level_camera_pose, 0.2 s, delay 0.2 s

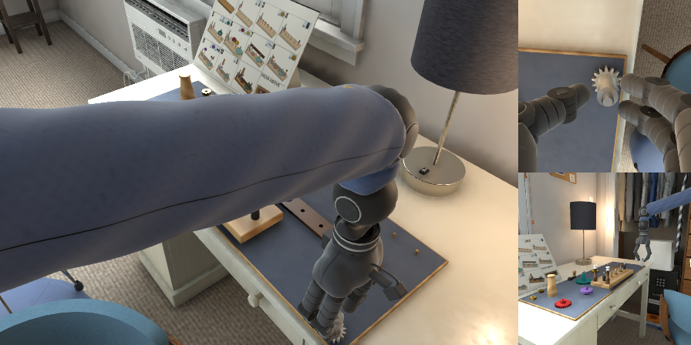R 121 631 379, 0 100 0, -78 0 -62, 29, tips 0 -26 177, 15 25 178, -15 25 178. Base. Camera 701, -1 66 75, 100 1 0
R530658345500600500422500438029t500500500i500500500m500500500 B500500500

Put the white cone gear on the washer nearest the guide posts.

R530660345500600500422500438029
